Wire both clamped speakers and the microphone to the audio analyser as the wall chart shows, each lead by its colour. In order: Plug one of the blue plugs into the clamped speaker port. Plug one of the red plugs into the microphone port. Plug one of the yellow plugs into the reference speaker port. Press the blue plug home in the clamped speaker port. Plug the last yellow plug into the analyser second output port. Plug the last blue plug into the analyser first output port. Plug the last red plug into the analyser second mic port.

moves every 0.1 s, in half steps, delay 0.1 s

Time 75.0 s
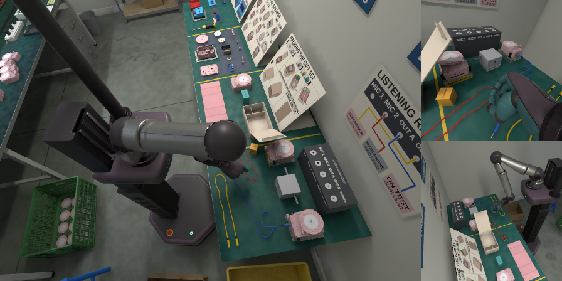C560 R510730340534588533570500428000t517540606i519551607m507545562r490542556l478542551e494609307

R522504450500532500500
R528508451498532501500
R533512452500532500500
R537514454500534500500
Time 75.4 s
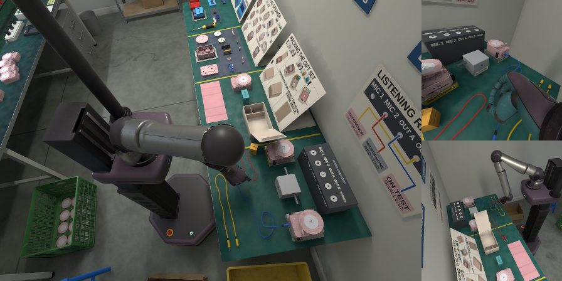C560 R513730332539588527556500417000t517540606i519551607m507545562r490543556l478542551e493608305

R540516455500534500500
R542518455500532500500
R545518456500532500500
R546518458500532500500e504518492
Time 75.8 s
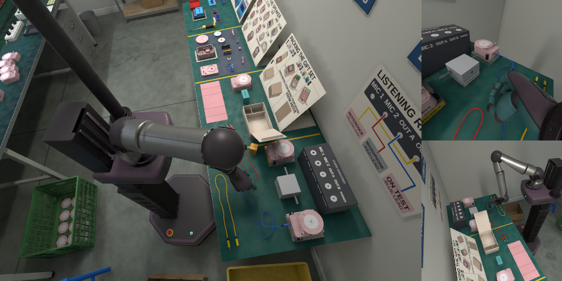C560 R521733323543588519539500408000t517540606i519551607m507545562r490543556l478542551e493609304

R544518464498528501500
R537516469498524501500
R528512477500518500500
R521508484500514500500
